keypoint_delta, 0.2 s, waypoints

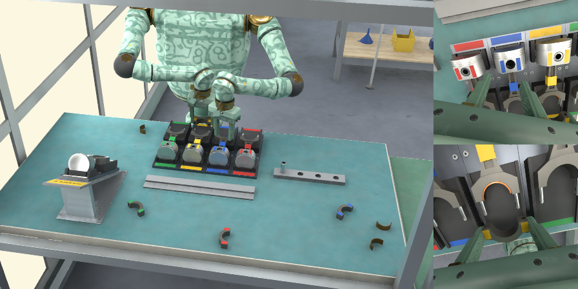R -50 1074 1722, -1 100 0, -99 -1 17, 71. L 34 1017 1536, -1 100 -1, -84 0 53, 50. Base. Camera 1152, 0 57 82, 100 -1 0

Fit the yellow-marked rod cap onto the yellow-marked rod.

R500509501487498502518500495 L500500500
